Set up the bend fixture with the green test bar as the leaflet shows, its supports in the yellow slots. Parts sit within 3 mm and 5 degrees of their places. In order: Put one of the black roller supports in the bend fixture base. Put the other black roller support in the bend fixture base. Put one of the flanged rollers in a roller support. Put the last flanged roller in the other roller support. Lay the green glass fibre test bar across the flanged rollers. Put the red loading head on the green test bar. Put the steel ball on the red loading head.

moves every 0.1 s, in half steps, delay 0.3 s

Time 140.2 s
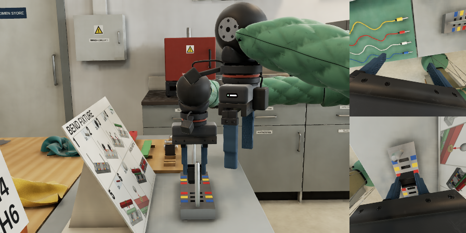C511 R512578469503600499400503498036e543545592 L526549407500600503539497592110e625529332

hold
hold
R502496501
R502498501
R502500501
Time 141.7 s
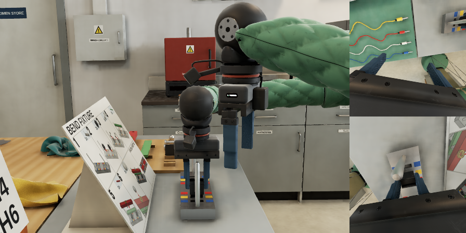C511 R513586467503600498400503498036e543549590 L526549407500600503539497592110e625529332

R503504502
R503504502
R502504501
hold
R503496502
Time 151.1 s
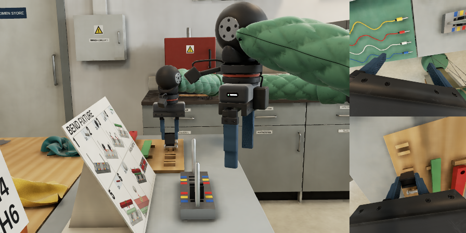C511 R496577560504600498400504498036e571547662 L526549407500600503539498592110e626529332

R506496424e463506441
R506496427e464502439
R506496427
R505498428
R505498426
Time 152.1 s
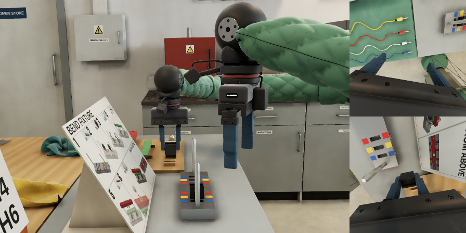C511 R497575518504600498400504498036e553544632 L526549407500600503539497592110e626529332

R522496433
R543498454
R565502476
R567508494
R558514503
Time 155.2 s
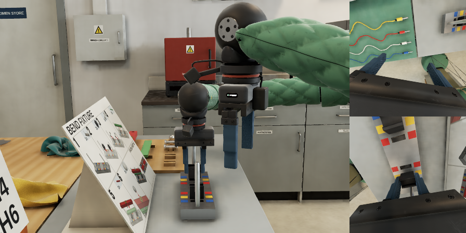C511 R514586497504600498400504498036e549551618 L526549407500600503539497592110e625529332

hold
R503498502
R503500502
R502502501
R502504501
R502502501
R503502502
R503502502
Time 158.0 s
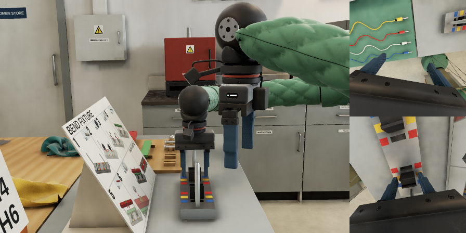C511 R514589497504600498400504498053e549552618 L526549407500600503539497592110e625529332

R492442497
R470448499
R443462502
R430478511
R430490521
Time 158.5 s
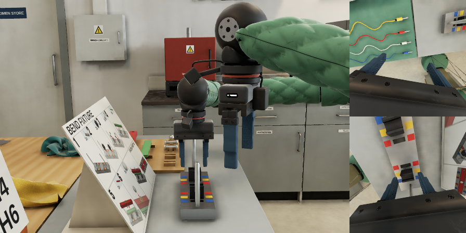C511 R512578496504600498400504498053e548546616 L526549407500600503539498592110e625529332

R454496543
R477494566
R492494579
R501496580
R504498580
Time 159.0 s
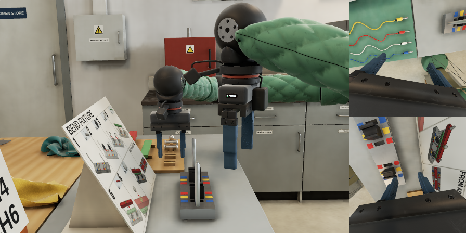C511 R497575501504600498400504498053e548543616 L526549407500600503539497592110e625529332

R503500577
R504500580
R504500580500500500522
R504498583
R504498580
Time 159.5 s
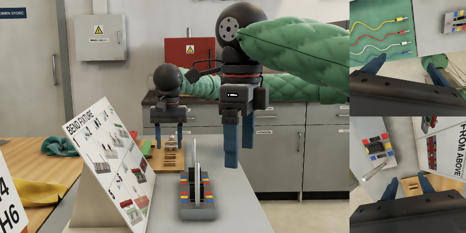C511 R496574523503600498400503498053e554544633 L526549407500600503539498592110e626529332

R503498577
R504498580
R504500580
R504502580
R503502582
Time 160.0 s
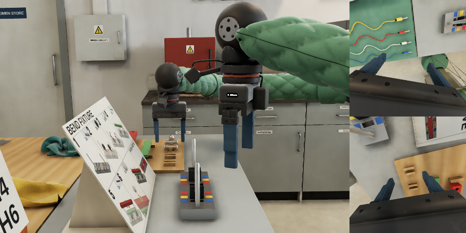C511 R496575546503600498400503498075e565545653 L526549407500600503539497592110e626529332

R503500582
R504502580
R504504580
R504506580
R502512572
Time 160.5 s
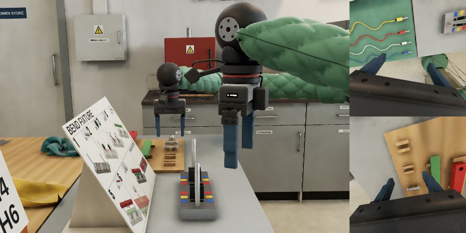C511 R496576566503600498400503498075e574546665 L526549407500600503539497592110e626529332

R502528554e523506523
R500542532e512514511
R501540513
R501532506
R503516502
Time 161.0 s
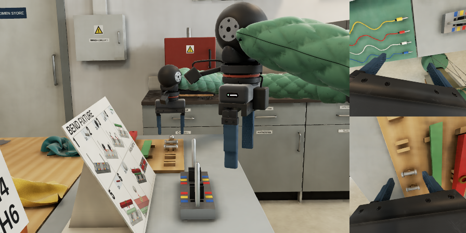C511 R497580585504600498400503498075e584547675 L526549407500600503539498592110e626529332

hold
hold
R502498501
hold
hold
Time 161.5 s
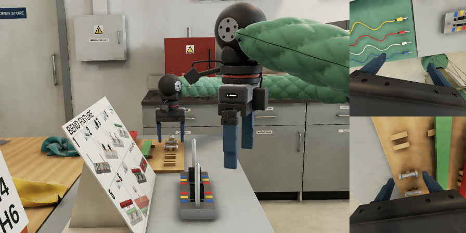C511 R497587587504600498400504498075e585549677 L526549407500600503539497592110e626529332

hold
R502498501
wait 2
R501512503
R501526503
R502532504
R501530506
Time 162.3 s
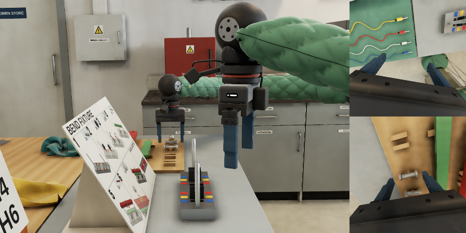C511 R497588587504600498400503498075e585550676 L526549407500600503539497592110e626529332

R501518503
hold
hold
R503496502500500500460
R503496502500500500460
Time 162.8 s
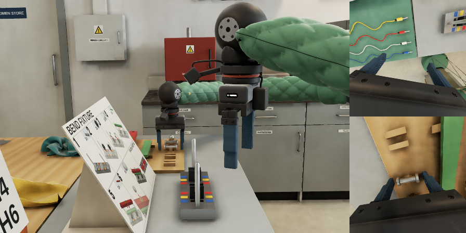C511 R496595587504600498400504498075e586553676 L526549407500600503539497592110e626529332

R502498501500500500460
R501498503500500500460
R501498503500500500490
R502498501500500500490
R502498501500500500490
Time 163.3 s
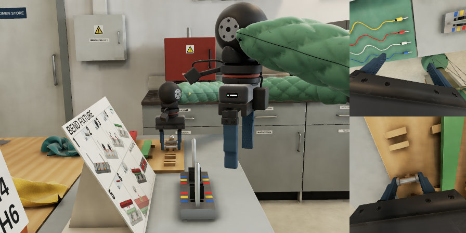C511 R496595587504600498400504498053e586553676 L526549407500600503539497592110e626529332

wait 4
R503482502
R502466501
R501448498
R501440488
R501444462
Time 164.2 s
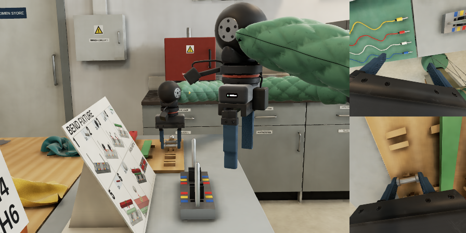C511 R496593587504600498400504498053e585552676 L526549407500600503539497592110e626529332

R501458435
R502474419
R501484416e449492444
R500486415
R501486413
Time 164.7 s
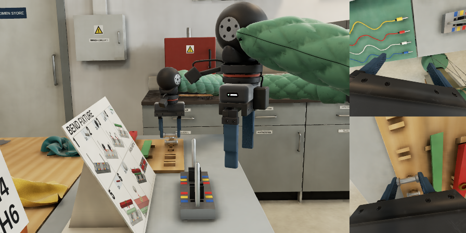C511 R496580577504600499400504498053e580548671 L526549407500600503539498592110e626529332

R503488417
R503488417499500502500
R502488415
R502486415
R501486416
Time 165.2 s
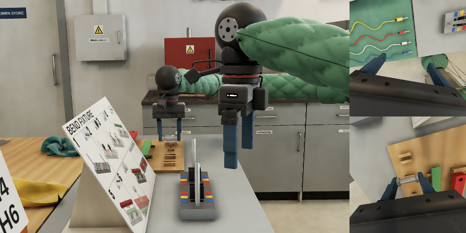C511 R496577553504600499400504498053e568546657 L526549407500600503539497592110e626529332

R501488416
R502488415
R501486416
R501486413
R504488416
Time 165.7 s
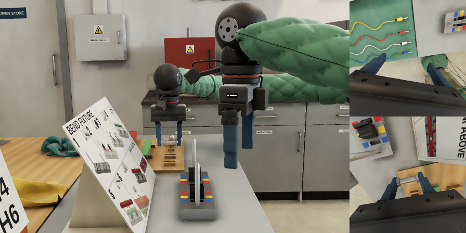C511 R496575528504600499400504498053e557545639 L526549407500600503539497592110e626529332

R510490417
R516492419
R527494421
R538496422
R542498424
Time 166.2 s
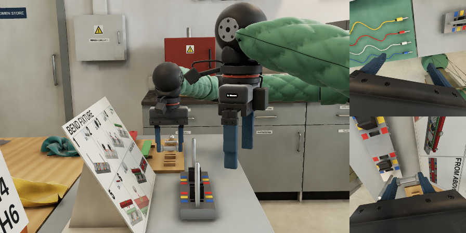C511 R496572504504600499400504498053e549543620 L526549407500600503539497592110e625529332

R541500426
R542500424
R543502425
R537510435
R529520447
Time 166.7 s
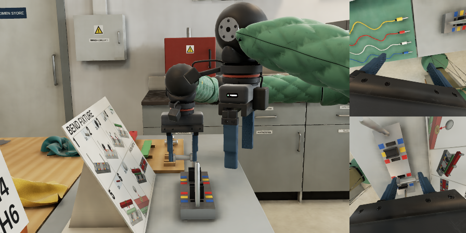C511 R506573482503600499400503498053e544543603 L526549407500600503539498592110e625529332

R517528468
R510528485
R504516498
hold
hold
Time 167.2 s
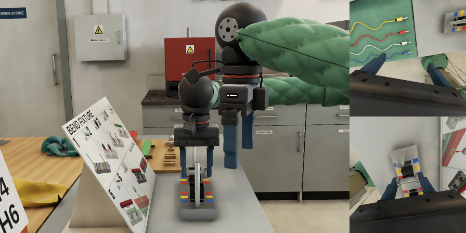C511 R513579468503600499400503498053e543545590 L526549407500600503539497592110e625529332

hold
hold
hold
hold
hold
hold
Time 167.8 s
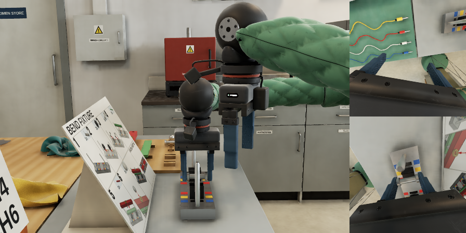C511 R514580467503600498400503498053e543546590 L526549407500600503539497592110e625529332

hold
R501498503
R501502503
R501504503
R501504503
R501504503
R502504501
R503504502
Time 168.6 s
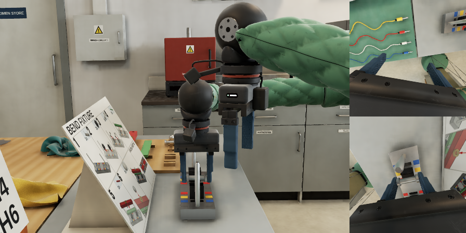C511 R513581467503600498400503498053e543547590 L526549407500600503539497592110e625529332

R503504502
R502506501
R502506501
R502504501
R501502503
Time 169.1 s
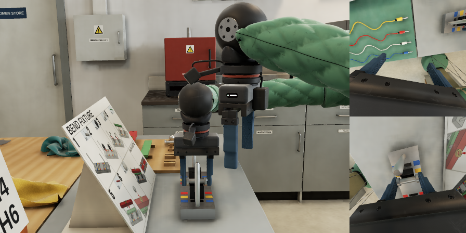C511 R513584468503600498400503498053e543548590 L526549407500600503539497592110e625529332

R503502502
R503502502
hold
R502496501
hold
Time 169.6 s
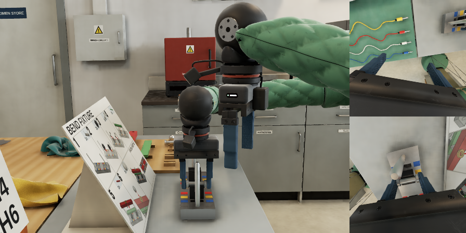C511 R513585467503600498400503498053e543549590 L526549407500600503539497592110e625529332

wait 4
R502496504500500500518
hold
hold
R502498501
hold
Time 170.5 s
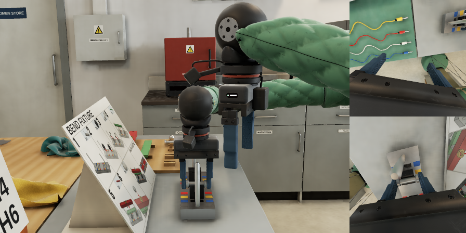C511 R513585468503600498400503498056e543549590 L526549407500600503539497592110e625529332

hold
R503494502
R503482502
R502466504
R499448509
R491442520
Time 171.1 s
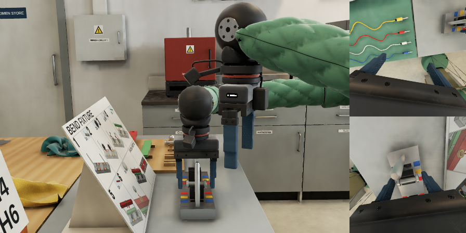C511 R513585468503600498400503498071e543549590 L526549407500600503539497592110e625529332

R475456544
R463476565
R457488575
R456494576
R458496576
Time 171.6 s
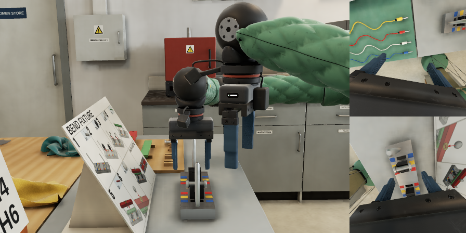C511 R509574474503600498400503498071e543543594 L526549407500600503539497592110e625529332

R461496575
R465496580
R472496585
R485498589
R497502590
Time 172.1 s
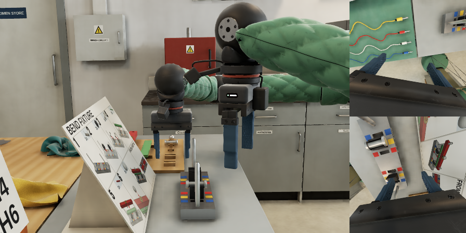C511 R497573495503600498400503498071e546542609 L526549407500600503539497592110e625529332

R503504589
R505502585
R505502585
R505504588
R504506590
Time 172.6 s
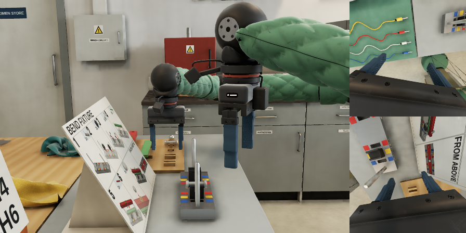C511 R494574519503600498400503498071e552543628 L526549407500600503539498592110e625529332

R506504591
R506502587
R505502588
R504504587
R504504590
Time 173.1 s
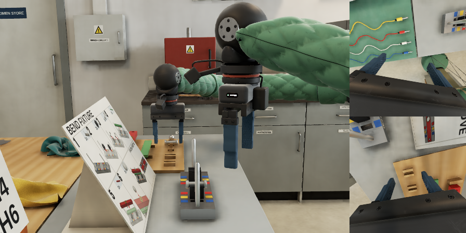C511 R495576543503600498400503498071e561545647 L526549407500600503539497592110e626529332

R505504588
R506504591
R505502588
R505502585
R505502588
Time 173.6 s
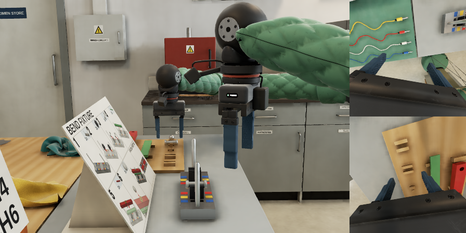C511 R496577567503600498400503498071e573546663 L526549407500600503539497592110e626529332

R505502588
R504504590
R503508584
R503520570
R504534551e520506516
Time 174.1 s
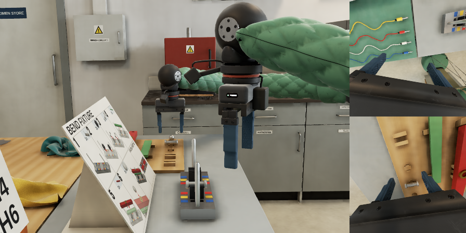C511 R497579591503600498400503498071e586547677 L526549407500600503539497592110e626529332

R503538528500500500500e508510506
R502530508
R502516501
R502504501
hold
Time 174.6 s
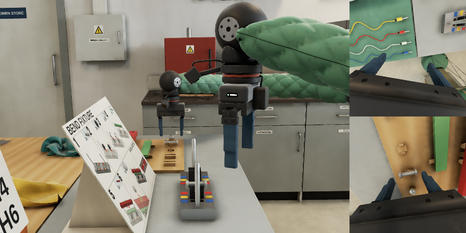C511 R497587605503600498400503498071e595548685 L526549407500600503539498592110e626529332

hold
hold
hold
R503498499
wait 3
R500510500
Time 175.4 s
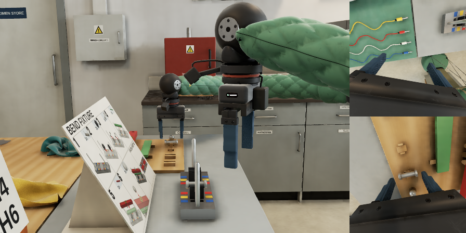C511 R497588605503600498400503498071e595549685 L526549407500600503539498592110e626529332

R500524500
R500530500
R500524500
R502512501
R503502499
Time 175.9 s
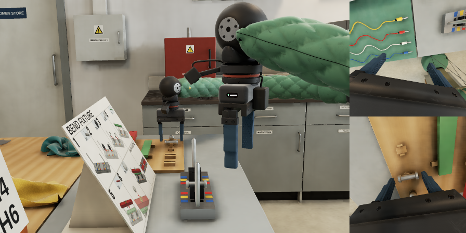C511 R497592605504600498400503498071e595550684 L526549407500600503539498592110e626529332

R503498499
R502498501500500500460
R502498501500500500460
R502498501500500500460
R502498501500500500460
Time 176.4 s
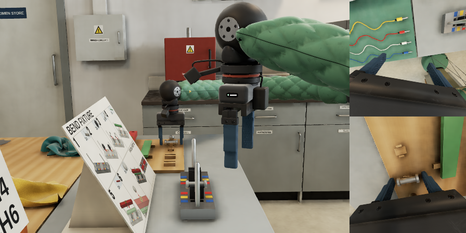C511 R497595605503600498400503498071e595552684 L526549407500600503539498592110e626529332

R502498501500500500490
R502498501500500500490
R502498501500500500490
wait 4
R503482502
R502464501
R501446496
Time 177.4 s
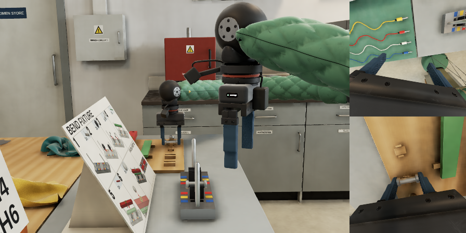C511 R497595605504600498400504498053e595552684 L526549407500600503539498592110e626529332

R501436484
R502442458
R502460429
R500478415
R499486412e444500447
